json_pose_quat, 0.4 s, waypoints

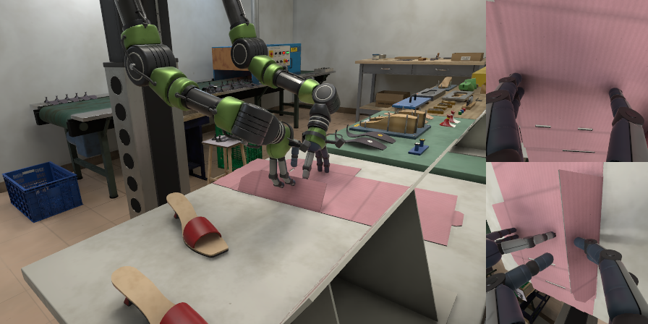R 533 -74 874, 5 44 -90, 2 -90 -44, 39, tips 0 -27 129, 12 19 151, -12 38 146. L 536 75 816, 0 0 -100, 2 -100 0, 126, tips 0 75 146, 12 -75 146, -12 -74 147. Base. Camera 924 -817 1213, -56 76 -34, 81 58 -4
{"right": {"position": [0.533, -0.074, 0.874], "rotation": [0.224, -0.974, -0.002, -0.026], "gripper": 0.039, "thumb": [0.000, -0.027, 0.129], "index": [0.012, 0.019, 0.151], "middle": [-0.012, 0.038, 0.146]}, "left": {"position": [0.536, 0.075, 0.816], "rotation": [0.000, -1.000, -0.011, 0.000], "gripper": 0.126, "thumb": [0.000, 0.075, 0.146], "index": [0.012, -0.075, 0.146], "middle": [-0.012, -0.074, 0.147]}, "base": [0.000, 0.000, 0.000]}

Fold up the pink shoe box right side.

{"right": {"position": [0.532, -0.050, 0.857], "rotation": [0.241, -0.970, 0.001, -0.039], "gripper": 0.037, "index": [0.012, 0.016, 0.151]}, "left": {"position": [0.534, 0.077, 0.809], "rotation": [0.000, -1.000, -0.010, 0.000], "thumb": [0.000, 0.074, 0.146], "index": [0.012, -0.074, 0.147], "middle": [-0.012, -0.076, 0.146]}}
